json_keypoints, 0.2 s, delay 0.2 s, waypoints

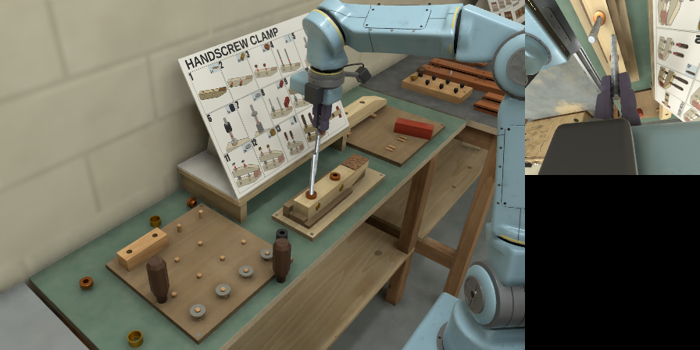R 473 4 208, -1 0 -100, 99 -11 -1, 8. Base. Camera 15 722 665, 54 -62 -57, -76 -65 0
{"arm": {"points": [473.6, 4.7, 328.0, 458.6, 5.8, 208.1, 486.7, 2.6, 207.9]}, "base": [0.0, 0.0, 0.000]}

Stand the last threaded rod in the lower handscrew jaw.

{"arm": {"points": [459.8, -45.2, 313.3, 450.0, -49.5, 193.4, 468.7, -42.5, 193.3]}, "base": [0.0, 0.5, 0.000]}
